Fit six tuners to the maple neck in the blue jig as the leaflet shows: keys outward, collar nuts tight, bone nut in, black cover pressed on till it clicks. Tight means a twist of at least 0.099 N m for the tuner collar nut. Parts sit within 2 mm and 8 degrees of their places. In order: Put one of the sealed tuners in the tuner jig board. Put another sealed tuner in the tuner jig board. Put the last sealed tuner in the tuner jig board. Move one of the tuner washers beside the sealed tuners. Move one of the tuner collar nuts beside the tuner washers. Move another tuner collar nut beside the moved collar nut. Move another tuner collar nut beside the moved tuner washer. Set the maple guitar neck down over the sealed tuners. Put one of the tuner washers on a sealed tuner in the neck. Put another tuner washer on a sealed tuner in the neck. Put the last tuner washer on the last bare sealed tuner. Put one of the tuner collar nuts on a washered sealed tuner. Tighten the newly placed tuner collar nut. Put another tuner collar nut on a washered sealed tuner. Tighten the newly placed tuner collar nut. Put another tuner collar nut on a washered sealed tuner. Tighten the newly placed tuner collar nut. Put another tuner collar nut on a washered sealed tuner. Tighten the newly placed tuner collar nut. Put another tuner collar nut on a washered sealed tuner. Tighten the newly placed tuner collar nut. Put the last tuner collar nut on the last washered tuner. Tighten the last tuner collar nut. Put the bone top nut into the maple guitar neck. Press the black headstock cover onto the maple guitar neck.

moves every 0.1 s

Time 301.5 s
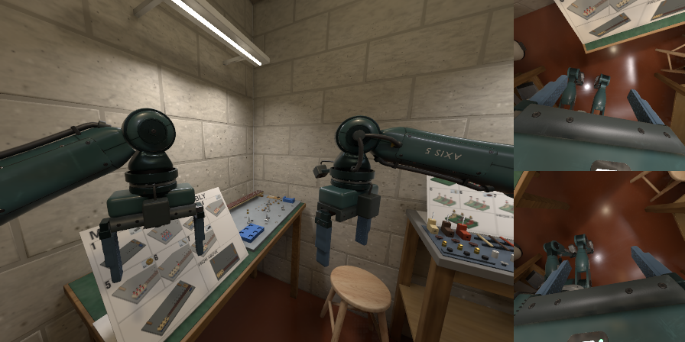C510 R544553323501600500587499550110e609520293 L462554314500600500586500550110e414531267 E470510

hold
E504510
E513535
E524564
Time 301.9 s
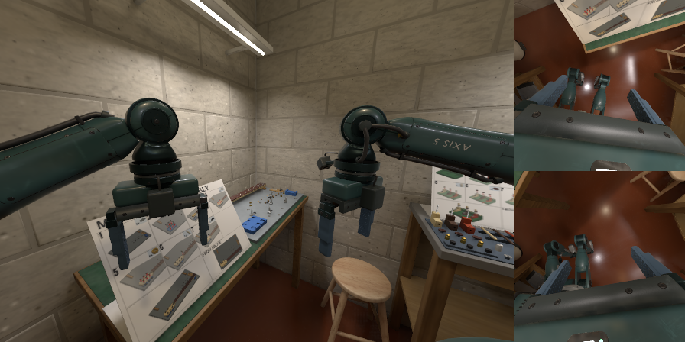C513 R545552323501600500588499548110e610519292 L463553315500600500587500549110e414530268 E471514

E531582
E529577
E520552
hold
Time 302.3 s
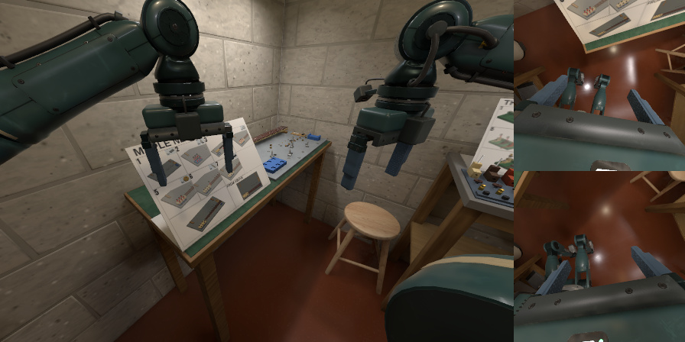C530 R553547324501600500592499538110e614514285 L471548325500600500592500539110e417525284 E478531

hold
hold
hold
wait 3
R500497500e500497500 L500497500e500497500
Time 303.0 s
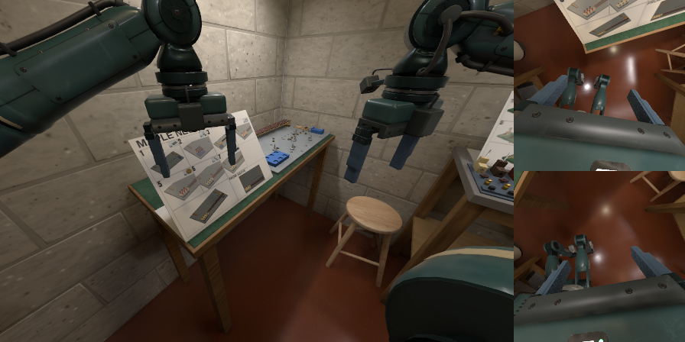C532 R557543318501600500593499537110e618510279 L475544321500600500593500537110e420521281 E478532

R500491500e500491500 L500491500e500491500
R500485500e500485500 L500485500e500485500
R500480500e500480500 L500480500e500480500
R500475500e499476500 L500475500e501477500
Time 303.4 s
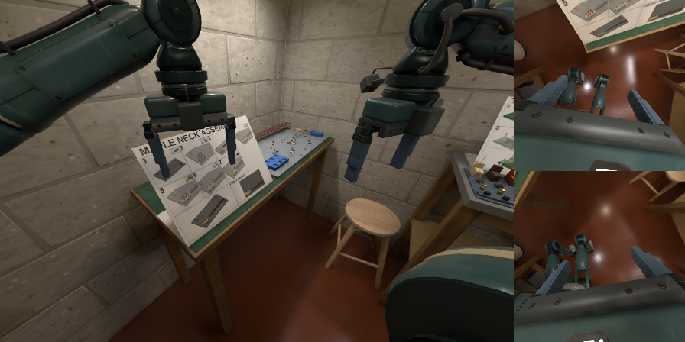C533 R557537320501600500593499536110e617505280 L474538323500600500593500537110e420516283 E478532

R500472500e499474499 L500472500e502474500
R500473500e499475499 L500473500e501475500
R500477500e500477500 L500477500e500477500
R500479500e500478500 L500479500e500478500
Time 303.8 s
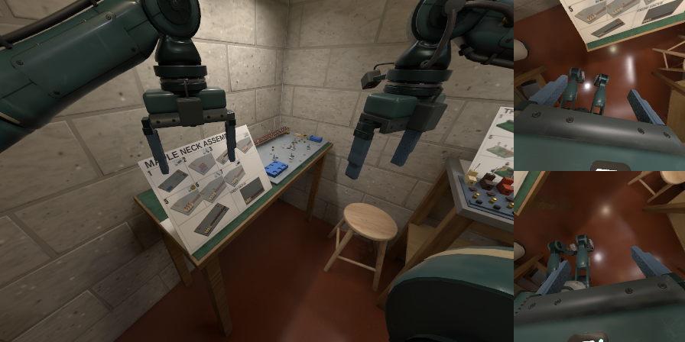C533 R554541317501600500593499537110e614509278 L471541319500600500593500538110e417520279 E478532

R500479500e500479500 L500479500e500478500
R500479500e500479500 L500479500e500479500
R500479500e500479500 L500479500e500479500
R500480500e500480500 L500480500e500480500
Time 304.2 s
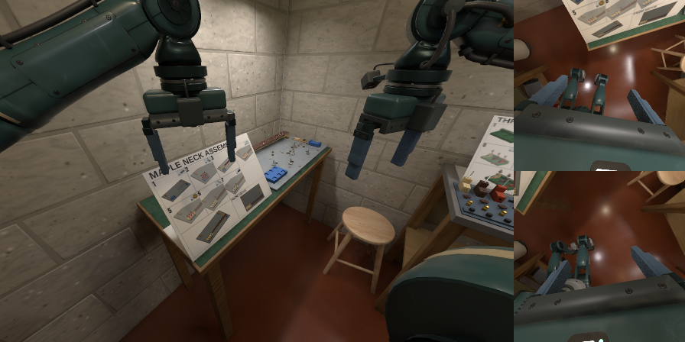C532 R554541318501600500593499537110e614509278 L472541320500600500593500537110e418521280 E478532

R500480500e500480500 L500480500e500480500
R500479500e500479500 L500479500e500479500
R500479500e500479500 L500479500e500479500
R500480500e500480500 L500480500e500480500
